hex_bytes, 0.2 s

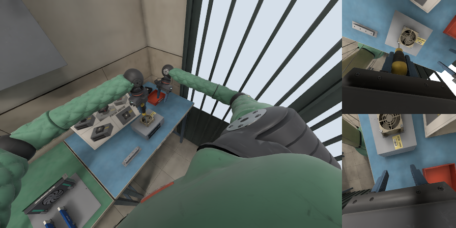R -71 606 654, -25 91 -34, -81 0 58, 60. L -170 508 458, 0 100 0, 43 0 90, 29. Base. Head -38 50. Camera 770, 0 77 64, 100 0 0

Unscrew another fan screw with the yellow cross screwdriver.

80080080080080080075080280B7FE807801BFAFFF800800800800800
